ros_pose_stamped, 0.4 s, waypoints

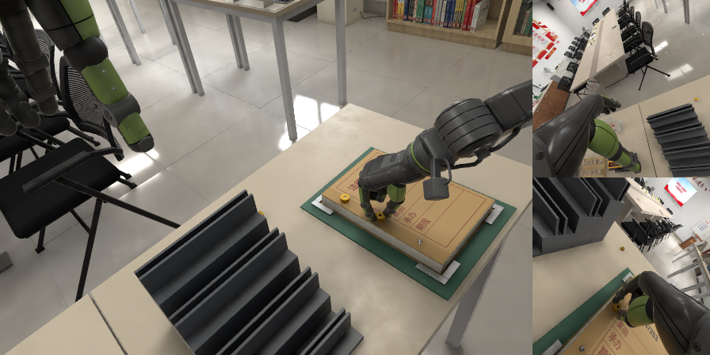R 407 -311 50, 0 -1 -100, 100 8 0, 0, tips 6 36 125, 25 55 126, 6 45 70, -10 41 62, -21 40 56. L 515 29 450, 0 0 -100, -100 0 0, 96, tips 15 12 123, 21 -106 124, 4 -106 125, -13 -107 122, -28 -104 102. Camera 270 132 567, 49 -57 -66, -83 -53 -16
right_pose: {position: {x: 0.4070, y: -0.3109, z: 0.0501}, orientation: {x: 0.677, y: 0.736, z: -0.002, w: 0.003}}
right_gripper: {position: 0.0000}
right_thumb: {thumb_x: 0.0064, thumb_y: 0.0363, thumb_z: 0.1247}
right_index: {index_x: 0.0245, index_y: 0.0555, index_z: 0.1262}
right_middle: {middle_x: 0.0064, middle_y: 0.0449, middle_z: 0.0696}
right_ring: {ring_x: -0.0100, ring_y: 0.0412, ring_z: 0.0624}
right_little: {little_x: -0.0214, little_y: 0.0397, little_z: 0.0559}
left_pose: {position: {x: 0.5147, y: 0.0294, z: 0.4500}, orientation: {x: 0.707, y: -0.707, z: -0.001, w: 0.000}}
left_gripper: {position: 0.0960}
left_thumb: {thumb_x: 0.0150, thumb_y: 0.0120, thumb_z: 0.1231}
left_index: {index_x: 0.0211, index_y: -0.1056, index_z: 0.1242}
left_middle: {middle_x: 0.0040, middle_y: -0.1062, middle_z: 0.1253}
left_ring: {ring_x: -0.0126, ring_y: -0.1069, ring_z: 0.1215}
left_little: {little_x: -0.0282, little_y: -0.1044, little_z: 0.1022}

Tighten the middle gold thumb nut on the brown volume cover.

right_pose: {position: {x: 0.4069, y: -0.3109, z: 0.0495}, orientation: {x: 0.677, y: 0.736, z: -0.002, w: 0.003}}
right_thumb: {thumb_x: 0.0189, thumb_y: 0.0483, thumb_z: 0.1200}
right_index: {index_x: 0.0191, index_y: 0.0428, index_z: 0.1201}
right_middle: {middle_x: 0.0064, middle_y: 0.0449, middle_z: 0.0688}
right_ring: {ring_x: -0.0100, ring_y: 0.0413, ring_z: 0.0621}
right_little: {little_x: -0.0210, little_y: 0.0402, little_z: 0.0555}
left_pose: {position: {x: 0.5147, y: 0.0293, z: 0.4499}, orientation: {x: 0.707, y: -0.707, z: -0.001, w: 0.000}}
